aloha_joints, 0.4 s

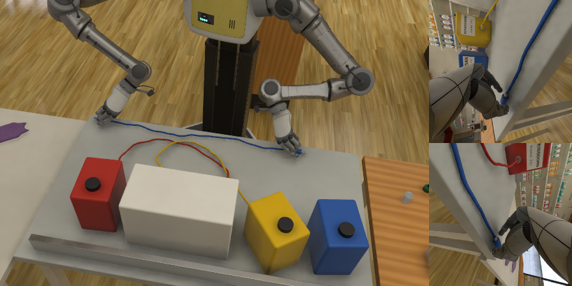R joints 78 53 -106 122 -155 95 -103, 526 -301 18, 12 -67 -73, 99 16 2, 19, tips 14 26 134, 16 76 135, 7 47 80, -11 43 71. L joints 7 59 -55 136 -15 -111 55, 401 414 20, -10 68 -73, -99 -17 -2, 19, tips 15 -26 134, 16 -76 135, 7 -47 80, -10 -43 71. Torso joints 764. Base. Camera 1415 420 1076, -65 -20 -74, -34 94 5
[0.123, 1.031, -0.959, 2.376, -0.254, -1.935, 0.958, 0.19, 0.015, -0.026, 0.134, 0.016, -0.076, 0.135, 0.007, -0.047, 0.080, -0.010, -0.043, 0.071, 1.360, 0.930, -1.844, 2.135, -2.708, 1.656, -1.798, 0.19, 0.014, 0.026, 0.134, 0.016, 0.076, 0.135, 0.007, 0.047, 0.080, -0.011, 0.043, 0.071, 0.764, 0.000, 0.000, 0.000]

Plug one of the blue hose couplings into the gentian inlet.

[0.119, 1.029, -0.962, 2.362, -0.260, -1.920, 0.963, 0.19, 0.014, -0.026, 0.134, 0.016, -0.076, 0.135, 0.006, -0.047, 0.079, -0.010, -0.044, 0.070, 1.353, 0.927, -1.847, 2.129, -2.718, 1.651, -1.793, 0.19, 0.014, 0.025, 0.134, 0.016, 0.076, 0.135, 0.007, 0.047, 0.080, -0.011, 0.043, 0.071, 0.764, 0.000, 0.000, 0.000]
